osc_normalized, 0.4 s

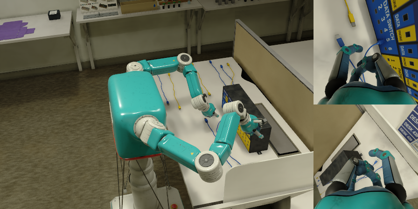R 532 -337 1025, 64 0 -77, -77 0 -64, 0, tips 0 15 99, 19 0 123, 0 -15 77, -18 0 123. L 496 133 797, 57 30 -77, 67 37 64, 0, tips 0 -16 98, 18 0 123, 0 15 74, -19 0 123. Base. Camera -98 -1352 2014, 13 80 -58, 98 -21 -7

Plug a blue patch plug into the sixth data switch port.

[0.000, 0.000, 0.000, 0.000, 0.000, 0.000, 1.00, 0.000, 0.000, 0.000, 0.000, 0.000, 0.000, 0.000, 0.000, 0.000, 0.000, 0.000, 0.000, -0.059, -0.008, -0.020, 0.010, 0.003, 0.636, 1.00, 0.000, 0.000, 0.000, 0.000, 0.000, 0.000, 0.000, 0.000, 0.000, 0.000, 0.000, 0.000, 0.000, 0.000, 0.000]
